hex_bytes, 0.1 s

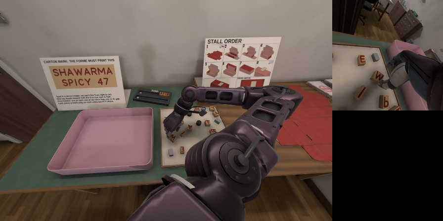R 32 455 257, 0 100 1, -72 0 -70, 27, tips 13 12 104, 13 67 106, 5 37 63, -8 34 55, -18 33 50. Base. Head -49 49. Camera 524, 0 75 66, 100 0 0

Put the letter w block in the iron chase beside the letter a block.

8008008007FF7FD7EFAA9800800800800800800800800800800800800800800800800800800800800
